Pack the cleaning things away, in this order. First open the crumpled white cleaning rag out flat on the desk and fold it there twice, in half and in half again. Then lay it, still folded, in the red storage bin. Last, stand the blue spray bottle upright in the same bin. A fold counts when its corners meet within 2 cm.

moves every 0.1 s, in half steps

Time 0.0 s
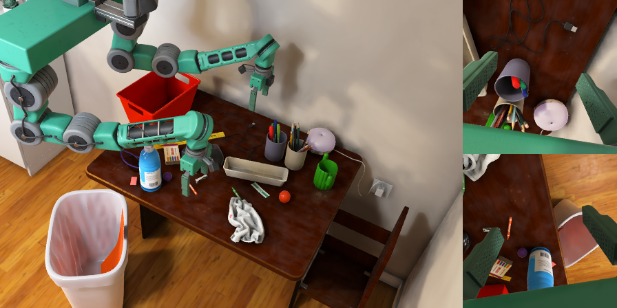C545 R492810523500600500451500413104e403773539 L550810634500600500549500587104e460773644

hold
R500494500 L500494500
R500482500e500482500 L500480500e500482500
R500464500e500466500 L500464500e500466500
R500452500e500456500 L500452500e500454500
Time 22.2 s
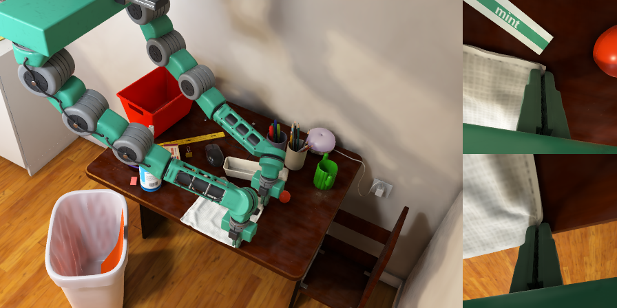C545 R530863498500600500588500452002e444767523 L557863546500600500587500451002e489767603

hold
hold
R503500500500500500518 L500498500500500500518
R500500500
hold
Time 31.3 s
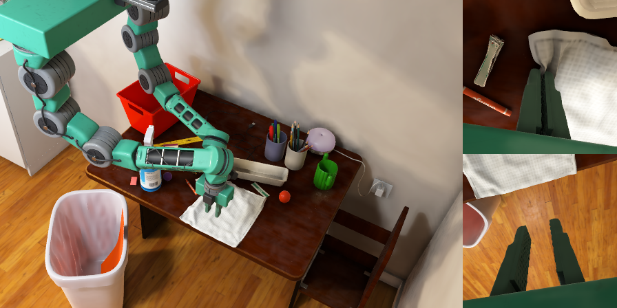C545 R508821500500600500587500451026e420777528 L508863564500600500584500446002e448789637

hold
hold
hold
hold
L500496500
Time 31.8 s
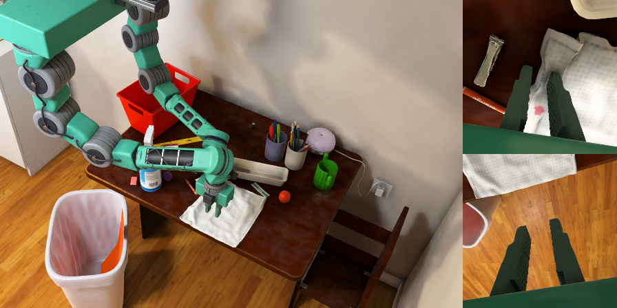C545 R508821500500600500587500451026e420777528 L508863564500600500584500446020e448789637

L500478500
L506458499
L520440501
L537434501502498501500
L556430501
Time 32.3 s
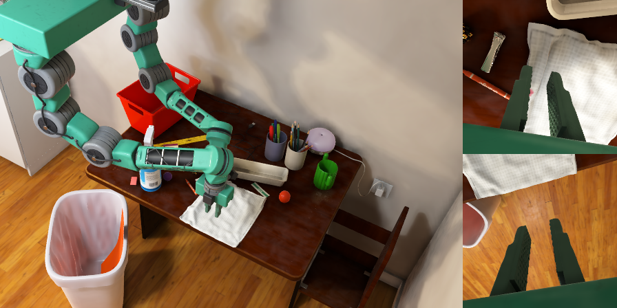C545 R508822500500600500587500451026e420777528 L512851564500600500585500447020e450788635

L568432501500496500503
L573436502500496500500
L573434502500496500504
L574434500
L571436500500498500500
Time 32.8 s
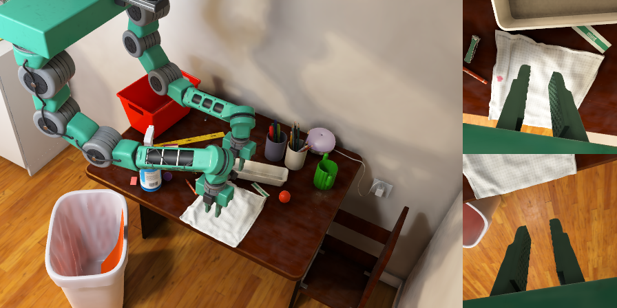C545 R508821500500600500587500451026e420777528 L531833564500600499586500449024e461782627

L563442501502496501500
L554450502
L540464501
L526478500
L510490500
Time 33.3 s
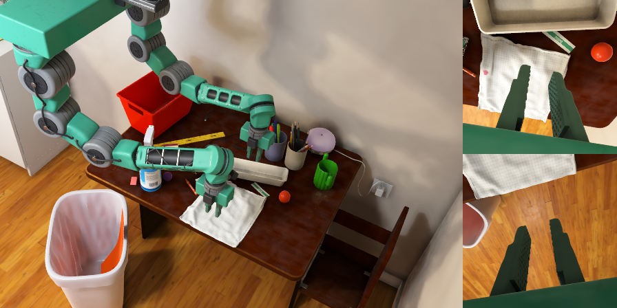C545 R508821500500600500587500451026e420777528 L544822564499600500587501451024e471776621

hold
hold
hold
R513518500 L509518489
R530540501 L517540478
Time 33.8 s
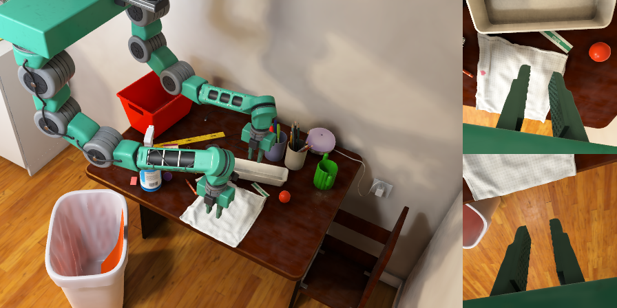C545 R509824500499600500587501451026e421778528 L545824563499600500587501451024e471776621

R547560499 L526562467
R558574498 L531574461500498497500
R562584499498502499500 L533582455
R566586501 L535586453
R564586500 L535586456
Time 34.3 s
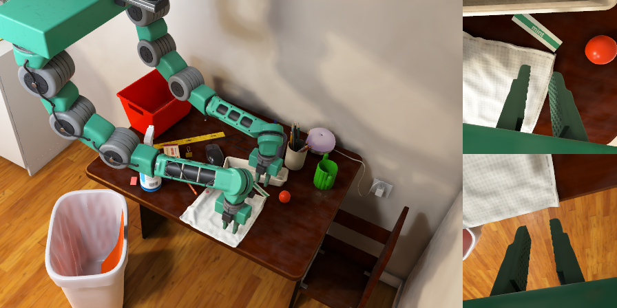C545 R523843500499600500587501450026e433775526 L552843553500600501587501451024e480776613

R557582499 L531582461
R538574500 L521572473
R522562502 L511562486
R507548501 L504548495
R502540501501500498489 L500540497498500499490
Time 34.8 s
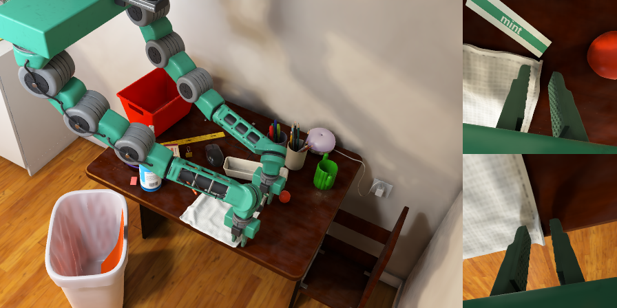C545 R532862500499600500587501450026e446767523 L557861548500600501587500451024e488771606

R500526500 L501524498
R501512498498500499475 L501512498498502499476
R497510500
R496512502500500500500 L495512503500500500500
hold
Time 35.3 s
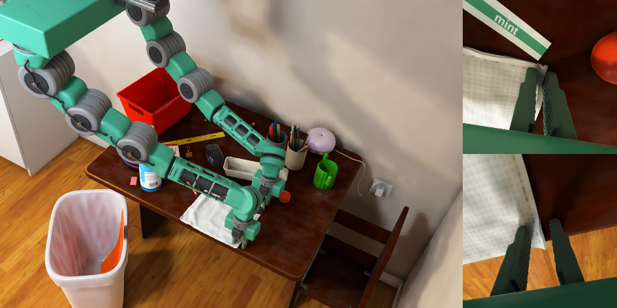C545 R533863499500600500587500450025e448766523 L558864547500600500587500451006e488771605

L498508503
R493514502
hold
R497508500
hold
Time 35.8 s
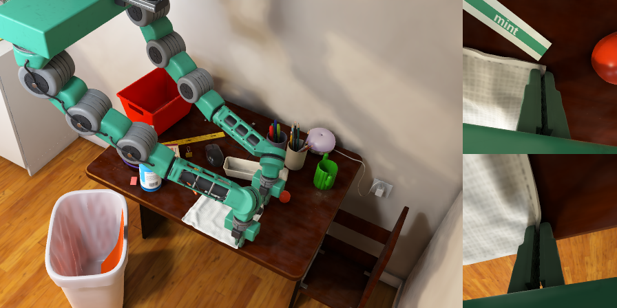C545 R533864499500600500587500450004e448766523 L558864547501600500587499451002e488771605

hold
hold
hold
R487492507 L492488507
R477472513500498500500 L483468512
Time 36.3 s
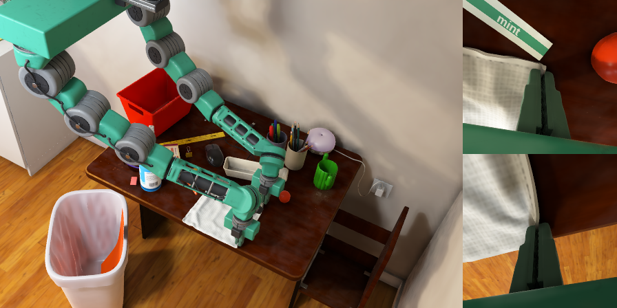C545 R531862500500600500587500450002e446768523 L557862548501600500587499451002e487772606

R467458519498498499500 L471450518498502499500
R461446523498500496500 L463446521500502497500
R450444527497500495500 L456444524498500496500
R442448531497500495500 L448448527498500493500
R436460536497500495500 L438460533496500492500
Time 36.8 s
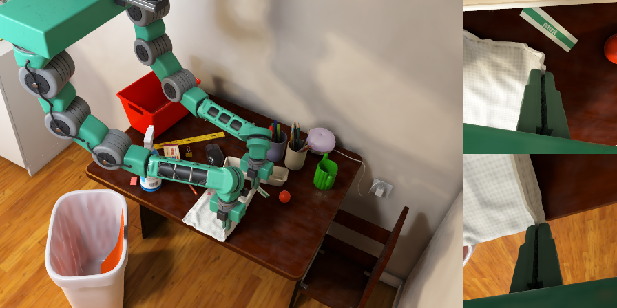C545 R519849507505600497587494451002e426781530 L545848554506600497587494450002e473781617

R430474539495500493500 L434476534496500492500
R426492541495500491500 L432492538496500492500
R428506540495500491500 L433506536496500492500
R429516538495500491500 L436518536495500491500
R434522534496500492500e444516512 L441524532495500491500e435506559
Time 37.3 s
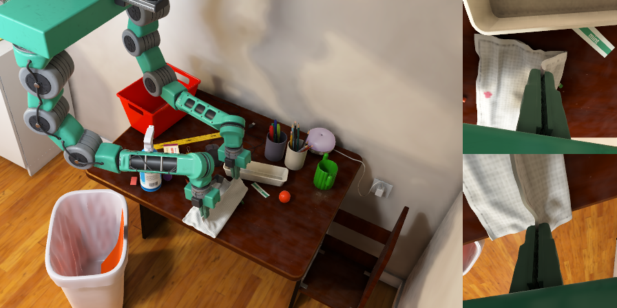C545 R501849517513599493586485451002e401790537 L528848563514599493586485451002e454789633

R449524529497500495500e430510514 L453524524495500493500
R468518518495500493500 L472518516497500495500
R483512509498500496500 L487510507
hold
hold
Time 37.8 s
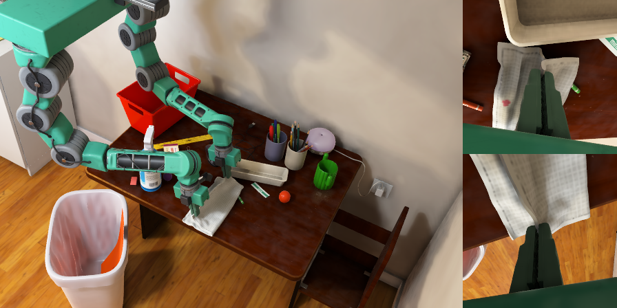C545 R495852520516598491585481451002e391792539 L523852566517598491585481451002e446789640

hold
hold
hold
hold
R493512505498500499500 L488514506498500499500
R485526509498500496500 L477530510
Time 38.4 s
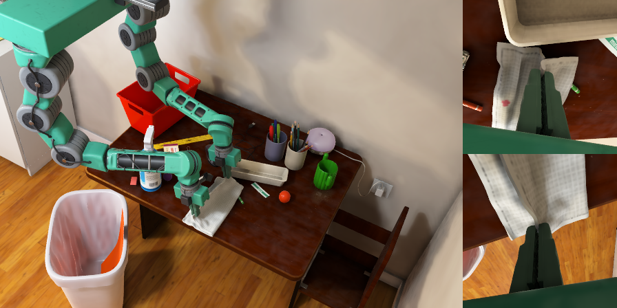C545 R495853521517598490585481451002e390792539 L522852567517598491585481451002e445789641

R477536513 L470538515500500497500
R478534511 L473534512498498496500
R484526510498500499500 L478528511
R485520509 L485522509
R491512505 L492512504
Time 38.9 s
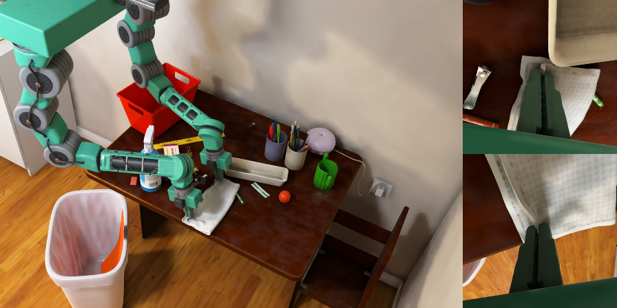C545 R489861524518598489585479452002e384793540 L516861570519598490585479452002e440790646

hold
hold
hold
R500500500500500500518 L499500502500500500518
hold
